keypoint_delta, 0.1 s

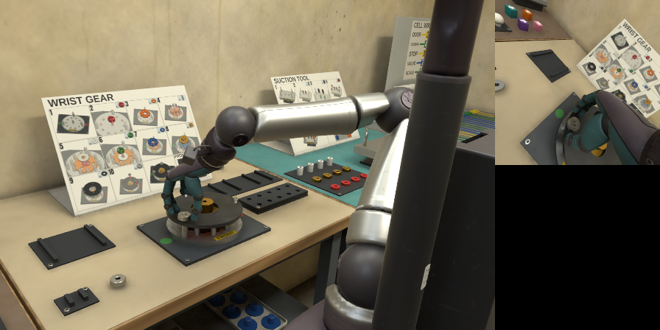R -117 410 818, 0 100 0, -85 0 53, 41, tips 15 19 125, 23 75 126, 6 74 125, -10 40 64, -22 39 57. Base. Camera 1338, 2 34 94, 100 -5 0

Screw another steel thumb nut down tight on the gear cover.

R500499500496501502504501498t500499500i500500499m500501500r500500502l500500502 B500500500
